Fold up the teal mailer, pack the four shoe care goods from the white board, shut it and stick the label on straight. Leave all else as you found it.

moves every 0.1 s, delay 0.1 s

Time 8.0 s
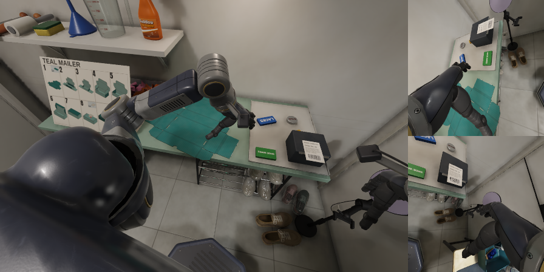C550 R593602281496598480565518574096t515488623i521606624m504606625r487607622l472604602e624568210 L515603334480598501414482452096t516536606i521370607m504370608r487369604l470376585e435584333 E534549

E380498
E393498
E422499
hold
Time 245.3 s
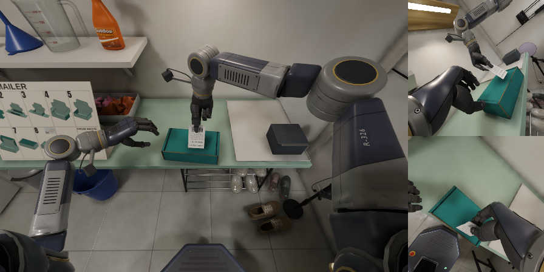C549 R493609348495584446498554584000t515541624i524552625m507552625r490543556l478542551e564546310 L454611339558573536438568462035t515483625i521431625m504434625r487437621l472437609e407626245 E500549

Lt500493500i500505500m500505500r500505500
R501499499 Lt500493500i500505500m500505500r500505500
Lt500493500i500506500m500505500r500503500
L501500499t500493500i500506500m500504500
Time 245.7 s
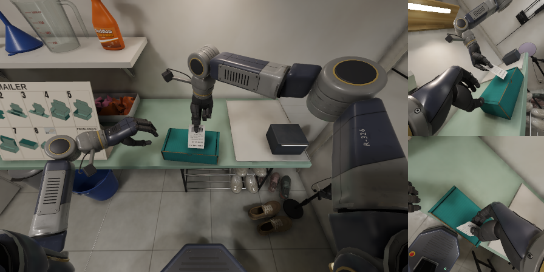C549 R493609348494584446498554584000t515541624i524552625m507552625r490543556l478542551e564546310 L454611339558573536438568462021t515475625i521437626m504440626r487443622l472442609e406626245 E500549

Lt500493500i500506500
Lt500493500
Lt500493500
Lt500495498i500503499m500501499
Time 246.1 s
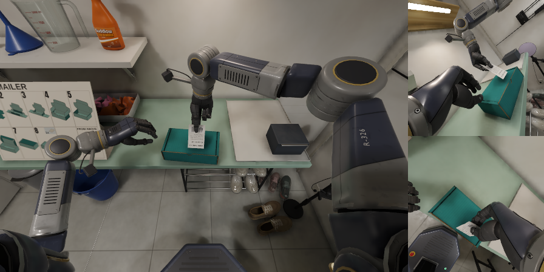C549 R493609348494584446498554584000t515541624i524552625m507552625r490543556l478542551e564546310 L454611339558573536438568462010t516468625i521443626m504444626r487443622l472442609e407626245 E500549

Lt500490497i500506498m500503499
R499504499499502498500 L510501499t499498500i500501500m500501500
R496511498498505495500 L525504500i500498501e506503501
R496517501497506495500 L537507500i500497501m500499500e510506502
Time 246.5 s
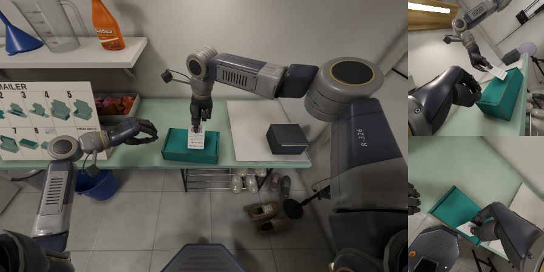C549 R493610348495584445501555584000t515541624i524552625m507552625r490543556l478542551e563546311 L457612339558573536438568462000t515460624i521446625m504445625r487443621l472442609e407627245 E500549

R499517508496503497500 L542509499t500501500m500499500e514508502
R501517512494501499500 L544509498e515508502
R502517512494500501500 L544509499
R502518510494500501500 L542509500
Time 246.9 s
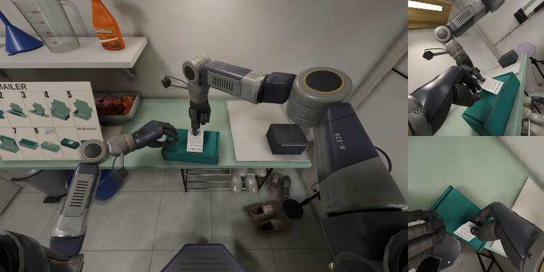C549 R492618351496579439507561579000t515541624i524552625m507552625r490543556l478542551e555551312 L475616339558573536438568462003t515462624i521444626m504444625r487443621l472442609e413630246 E500549

R501518509494500501500 L540509500
R500514506495500501500 L532512501
R501506502 L519515504
L509516505e502501502
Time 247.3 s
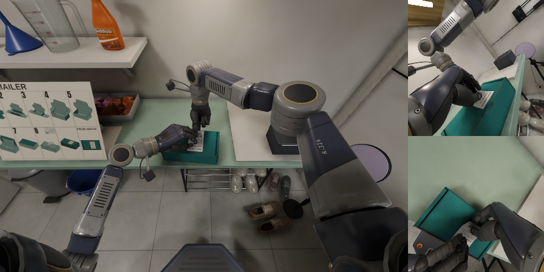C549 R492624355495574433506568574000t515540624i524551625m507551625r490543556l478542551e549559313 L490621340558573535438568462003t515462624i521444626m504444625r487443621l472442609e418632248 E500549

Rt503512496i499497499m499497498 L505516505
L503512503
L503507501500500501500
R501502499 Lt499508503
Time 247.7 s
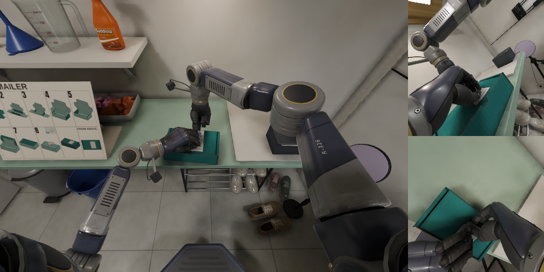C549 R492624355495574433506567574000t515540624i524552625m506551624r490543556l478542551e549559313 L492626342559573536438569462000t516456622i521444626m504444625r487443621l472442609e420633248 E500549

Lt499510503
Lt499512504
Rt501506498i500498499m500499499 Lt499513504
Rt500501500i500501500m500501500 Lt499515504
